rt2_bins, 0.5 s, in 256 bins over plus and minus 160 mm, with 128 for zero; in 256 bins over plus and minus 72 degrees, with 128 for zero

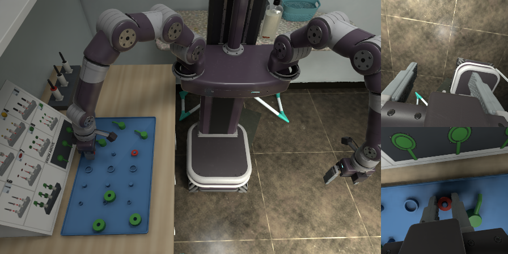R 372 -551 820, 2 -17 -98, -99 -10 0, 26. L 451 371 777, 0 0 -100, 0 -100 0, 94. Base. Camera 839 -182 1633, -59 0 -81, -1 100 1

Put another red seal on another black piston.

0 128 128 133 128 128 128 201 128 128 128 128 128 128 0 128 128 128
